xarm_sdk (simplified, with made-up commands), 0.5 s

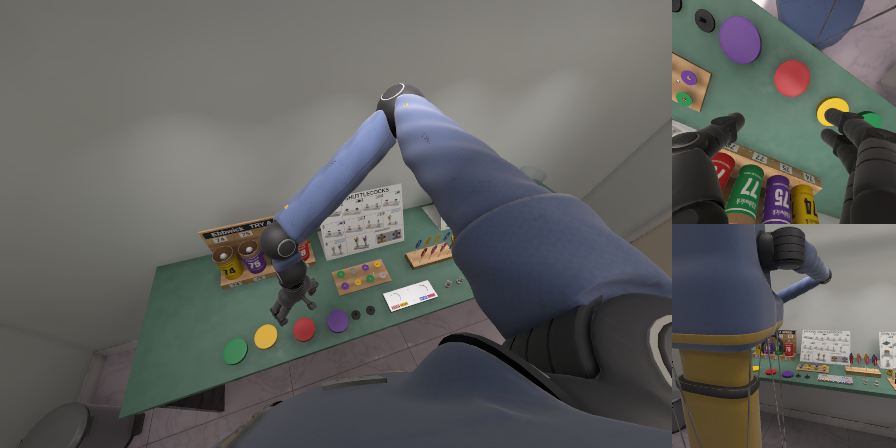R 466 10 172, 9 6 -99, -46 89 1, 105, tips 0 -64 177, 15 63 178, -15 63 178. Base. Camera 132 -28 937, 63 -20 -75, -30 -95 0
arm.set_servo_cartesian([466.0, 9.6, 171.5, 179.4, 6.1, -152.9])
arm.set_gripper_position(586)
arm.move_thumb(0.0, -64.3, 176.7)
arm.move_index(15.2, 63.2, 178.5)
arm.move_middle(-15.2, 63.3, 178.4)
base.move(0.0, 0.0, 0.0)

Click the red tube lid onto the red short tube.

arm.set_servo_cartesian([430.0, 7.1, 81.6, 180.1, 7.9, -144.4])
arm.set_gripper_position(588)
arm.move_thumb(0.0, -63.9, 176.6)
arm.move_index(15.2, 63.0, 178.4)
arm.move_middle(-15.2, 63.1, 178.4)
